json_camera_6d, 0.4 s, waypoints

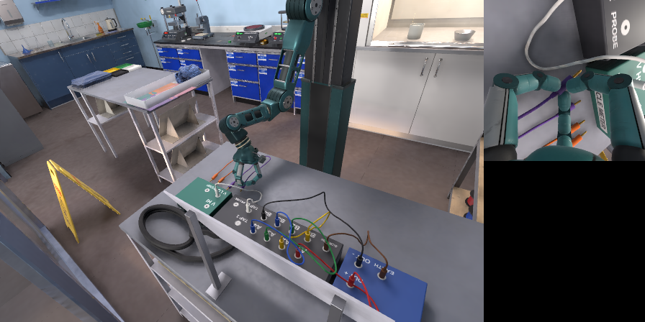R 7 97 947, -8 99 15, -99 -6 -16, 11, tips 0 -15 136, 10 6 134, -13 7 136. Base. Camera 1503, -12 -79 -60
{"arm": {"position": [0.007, 0.097, 0.947], "rotation": [0.147, 0.161, -0.976, -0.986, -0.055, -0.157], "gripper": 0.011, "thumb": [0.000, -0.015, 0.136], "index": [0.010, 0.006, 0.134], "middle": [-0.013, 0.007, 0.136]}, "base": [0.000, 0.000, 0.000]}

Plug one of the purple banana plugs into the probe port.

{"arm": {"position": [0.009, 0.084, 0.942], "rotation": [0.095, 0.163, -0.982, -0.991, -0.079, -0.109], "gripper": 0.008, "thumb": [0.000, -0.013, 0.135], "index": [0.010, 0.006, 0.134], "middle": [-0.011, 0.006, 0.135]}, "base": [0.000, 0.000, 0.000]}
